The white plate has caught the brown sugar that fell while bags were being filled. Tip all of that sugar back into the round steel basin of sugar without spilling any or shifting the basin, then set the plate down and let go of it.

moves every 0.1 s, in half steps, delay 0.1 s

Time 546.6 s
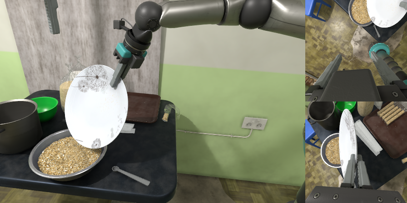C528 R475560391457587525572516567005e566501385 L453512324500600500578500563080e495468273

R537520508482522513500
R534514511482522516500e542512543
R540524508481520515500 Le499500499
R538518506482518516500
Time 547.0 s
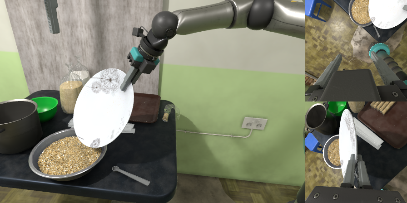C528 R483565393452585521580532551005e575502394 L453513324500600500578500563080e495468273

R537516505482518519500
R541526500482516519500
R540524502483516517500
R542526499485516519500
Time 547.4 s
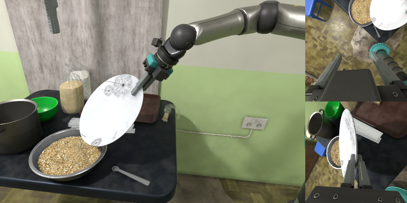C528 R491570394444581517580548535005e586506403 L453512324500600500578500563080e495467273

R541526498486516520500
R544528498486514520500
R545528502486514520500
R545528502488514521500
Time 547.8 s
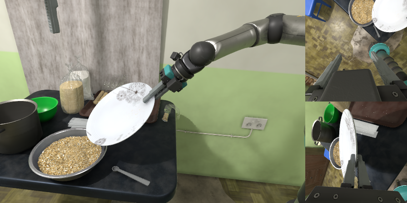C528 R501577394436575516576561520005e598513409 L453512324500600500578500563080e495467273

R545530502491512521500
R547532503492512520500
R547534506492512520500
R544534503491512521500
